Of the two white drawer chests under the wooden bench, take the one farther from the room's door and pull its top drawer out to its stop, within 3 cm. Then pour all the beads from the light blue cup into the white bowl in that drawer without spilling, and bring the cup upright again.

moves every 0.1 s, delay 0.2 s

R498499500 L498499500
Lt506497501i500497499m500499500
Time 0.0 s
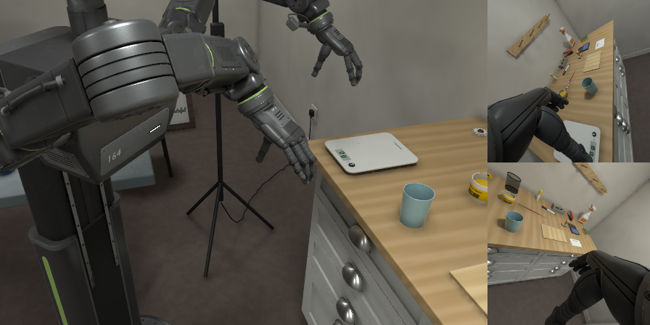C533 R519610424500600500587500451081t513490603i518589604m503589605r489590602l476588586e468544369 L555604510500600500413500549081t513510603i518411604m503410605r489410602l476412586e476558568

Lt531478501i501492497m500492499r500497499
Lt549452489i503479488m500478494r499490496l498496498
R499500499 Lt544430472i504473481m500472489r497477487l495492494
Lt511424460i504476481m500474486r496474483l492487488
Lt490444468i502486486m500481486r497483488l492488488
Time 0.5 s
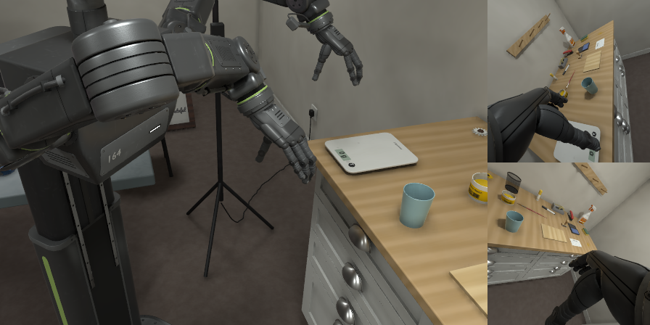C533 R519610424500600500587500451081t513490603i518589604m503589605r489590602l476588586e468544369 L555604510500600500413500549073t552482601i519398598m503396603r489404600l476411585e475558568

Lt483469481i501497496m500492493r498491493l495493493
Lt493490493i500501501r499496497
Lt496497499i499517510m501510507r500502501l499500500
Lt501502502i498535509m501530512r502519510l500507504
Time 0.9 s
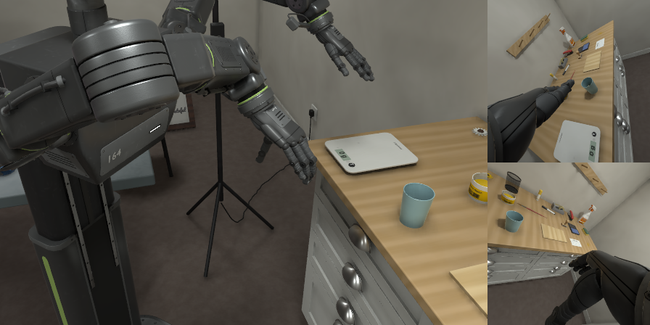C533 R519610424500600500587500451081t513490603i518589604m503589605r489590602l476588586e468544369 L555604510500600500413500549027t554417565i522381584m503374588r486382586l468401576e476558568

Lt503504503i498544502m501546507r503540511l503523507
Lt504504502i498534494m500541500r503543503l505536502
Lt502502501m500527493r502533496l505531497
Lt501501500i500506497
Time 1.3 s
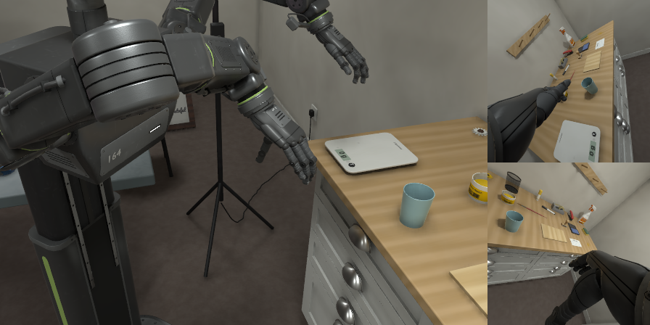C533 R519610424500600500587500451081t513490603i518589604m503589605r489590602l476588586e468544369 L555604510500600500413500549000t553418565i520422593m504411600r488409596l470416583e475558568

Lt500501501r500506497
Lr500503498l500503498
L498500498499499500500t500501501l500502498
L497502497497499502500
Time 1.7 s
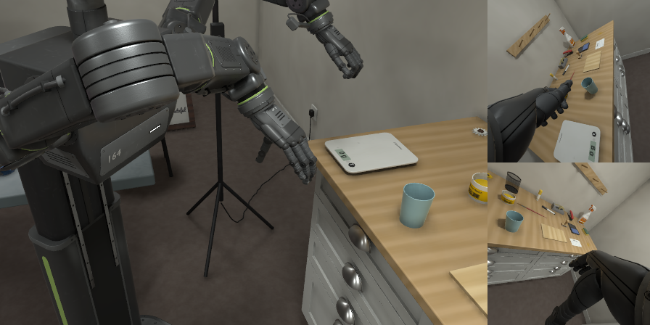C533 R519610424500600500587500451081t513490603i518589604m503589605r489590602l476588586e468544369 L555604510500600500413500549000t554419566i519432589m504429593r489432590l473440579e475558568

L495506494494497504500l500501499
L493510492490495506500
L490516488485492509500
L488520485480489512500
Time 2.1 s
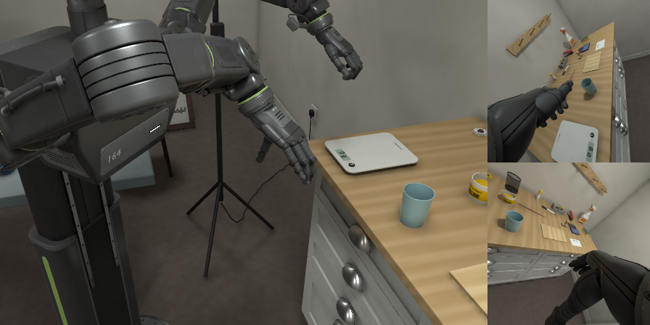C533 R519610424500600500587500451081t513490603i518589604m503589605r489590602l476588586e468544369 L554605508497600495412500547000t554420567i520432589m504429593r489434589l473442577e476558568

L486525482477487515500
L486527481476486516500
L486528480477485517500
L487529479477484518500
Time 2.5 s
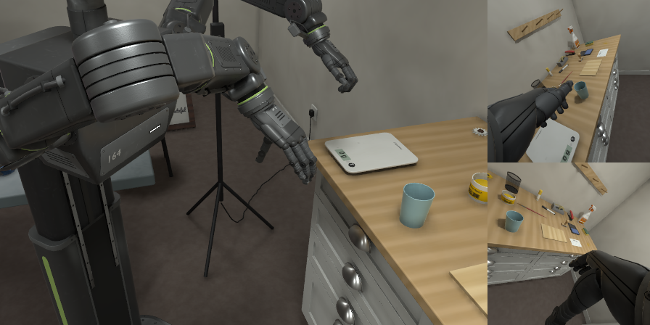C533 R519610424500600500587500451081t513490603i518589604m503589605r489590602l476588586e468544369 L550613502484594471407496536000t554420567i520432589m504429593r489434589l473442577e476561568

L488530479478483518500
L489531479478482518500
L489532479479481517500
L489532479480481517500
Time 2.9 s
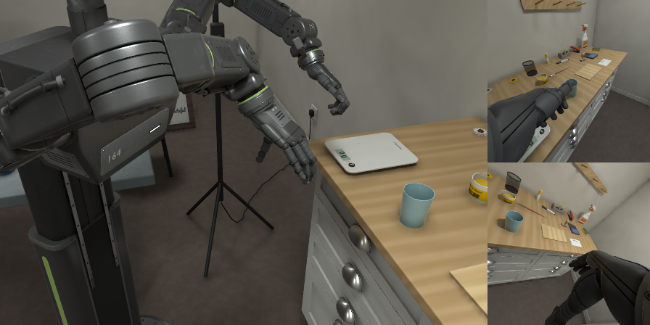C533 R519610424500600500587500451081t513490603i518589604m503589605r489590602l476588586e468544369 L546622495475580445404485522000t554420567i520432589m504429593r489434589l473442577e477563569

L490533479481480517500
L492533479482479517500
L493534478482478517500
L493534478483478517500
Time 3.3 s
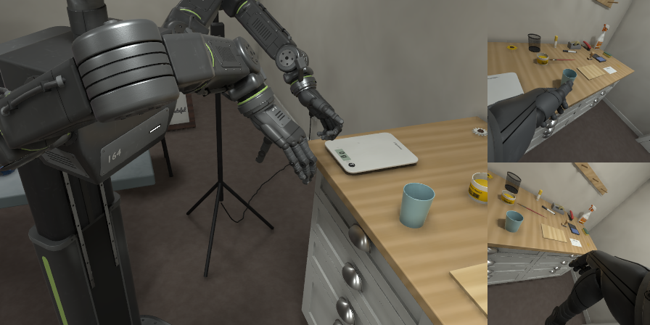C533 R519610424500600500587500451081t513490603i518589604m503589605r489590602l476588586e468544369 L543633487475557422406467506000t554420567i520432589m504429593r489434589l473442577e483566568

L494534479483477516500
L495535480484475516500
L497535481485474515500
L497536482486473514500
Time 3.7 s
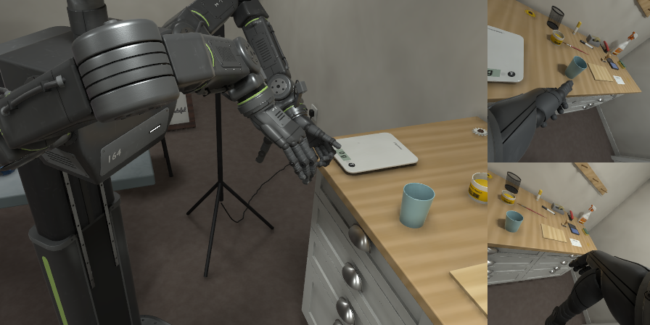C533 R519610424500600500587500451081t513490603i518589604m503589605r489590602l476588586e468544369 L541645478491532406417445490000t554420567i520432589m504429593r489434589l473442577e498572563

L499536483487473513500
L500536484487472512500
L502536485487472510500
L503536485487471509500
